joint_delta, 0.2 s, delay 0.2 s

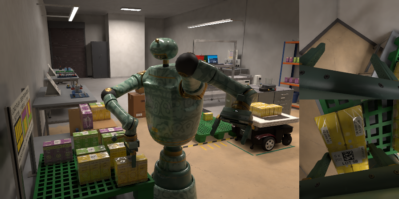R joints 85 -6 -110 84 -125 83 84, 375 91 256, 0 1 -100, -24 -97 -1, 92. L joints 129 26 88 135 55 131 -18, 220 559 514, 74 16 -66, 21 -98 0, 110. Torso joints 322. Base. Camera 920 1043 838, -56 -80 -22, -82 57 0

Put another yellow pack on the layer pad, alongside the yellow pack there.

R502500501500502502498471 B500500500
